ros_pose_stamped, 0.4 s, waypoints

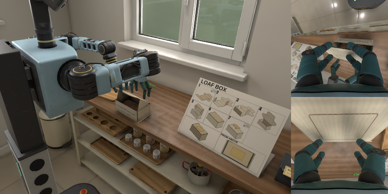R 518 2 118, 1 0 -100, -7 100 0, 80, tips 18 -48 131, 19 48 131, -19 49 131, -19 -49 131. L 381 -3 190, 6 -41 -91, 3 91 -41, 34, tips 19 26 131, 19 -25 131, -19 -25 131, -19 26 131. Base. Camera -220 -857 718, 59 65 -48, 75 -66 2
right_pose: {position: {x: 0.5181, y: 0.0016, z: 0.1181}, orientation: {x: -0.038, y: 0.999, z: 0.000, w: 0.003}}
right_gripper: {position: 0.0805}
right_thumb: {thumb_x: 0.0182, thumb_y: -0.0485, thumb_z: 0.1311}
right_index: {index_x: 0.0186, index_y: 0.0482, index_z: 0.1309}
right_middle: {middle_x: -0.0186, middle_y: 0.0486, middle_z: 0.1313}
right_ring: {ring_x: -0.0186, ring_y: -0.0485, ring_z: 0.1313}
left_pose: {position: {x: 0.3808, y: -0.0028, z: 0.1899}, orientation: {x: 0.010, y: 0.977, z: -0.210, w: 0.034}}
left_gripper: {position: 0.0344}
left_thumb: {thumb_x: 0.0187, thumb_y: 0.0256, thumb_z: 0.1312}
left_index: {index_x: 0.0186, index_y: -0.0250, index_z: 0.1313}
left_middle: {middle_x: -0.0186, middle_y: -0.0251, middle_z: 0.1313}
left_ring: {ring_x: -0.0186, ring_y: 0.0257, ring_z: 0.1309}
base: {forward: 0.0000, left: 0.0000, turn_left: 0.000}

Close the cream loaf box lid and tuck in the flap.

right_pose: {position: {x: 0.5179, y: 0.0010, z: 0.1046}, orientation: {x: -0.037, y: 0.999, z: 0.000, w: -0.001}}
right_gripper: {position: 0.0806}
right_thumb: {thumb_x: 0.0183, thumb_y: -0.0482, thumb_z: 0.1310}
right_index: {index_x: 0.0186, index_y: 0.0485, index_z: 0.1309}
right_middle: {middle_x: -0.0186, middle_y: 0.0491, middle_z: 0.1312}
right_ring: {ring_x: -0.0186, ring_y: -0.0483, ring_z: 0.1311}
left_pose: {position: {x: 0.3676, y: -0.0062, z: 0.1763}, orientation: {x: -0.025, y: 0.977, z: -0.209, w: 0.041}}
left_gripper: {position: 0.0341}
left_thumb: {thumb_x: 0.0187, thumb_y: 0.0257, thumb_z: 0.1303}
left_index: {index_x: 0.0186, index_y: -0.0249, index_z: 0.1313}
left_middle: {middle_x: -0.0186, middle_y: -0.0245, middle_z: 0.1313}
left_ring: {ring_x: -0.0186, ring_y: 0.0256, ring_z: 0.1314}
base: {forward: 0.0000, left: -0.0001, turn_left: 0.000}
